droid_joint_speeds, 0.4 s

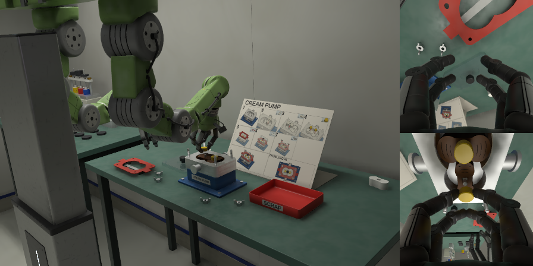R joints -19 -7 54 59 159 122 -18, 491 36 996, 0 37 -93, -100 1 0, 17, tips 18 -17 146, 18 16 146, -18 5 142, -18 -6 142. L joints 20 -33 66 73 147 122 -9, 440 289 975, 18 -11 -98, 62 78 3, 39, tips 19 30 147, 18 -26 146, -18 -26 146, -18 26 146. Torso joints 845. Base. Camera -458 -998 1465, 65 71 -29, 72 -69 -7

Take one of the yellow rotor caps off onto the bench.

[0.00, -0.01, 0.04, 0.01, -0.03, 0.06, -0.02, 0.96, 0.000, -0.026, 0.013, 0.000, 0.035, 0.015, 0.000, 0.036, 0.016, 0.000, -0.035, 0.014, -0.04, -0.03, -0.02, 0.09, 0.02, -0.01, 0.23, 0.76, 0.000, -0.022, 0.000, 0.000, -0.005, 0.000, 0.000, -0.001, 0.001, 0.000, 0.006, 0.001, 0.000, 0.000, 0.000, 0.000]
